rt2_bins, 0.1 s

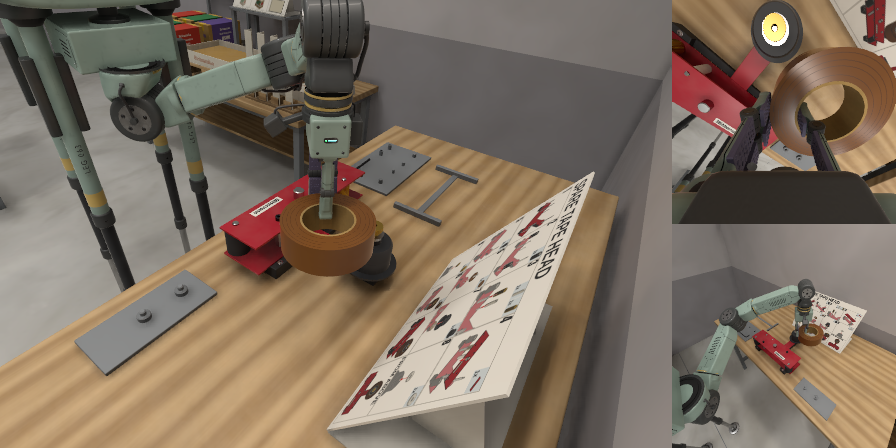R 775 64 184, 1 -1 -100, 82 -58 1, 32. Base. Camera 1139 -275 522, -56 56 -61, 68 73 5

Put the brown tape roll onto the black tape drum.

0 127 143 128 128 128 128 222 128 128 128
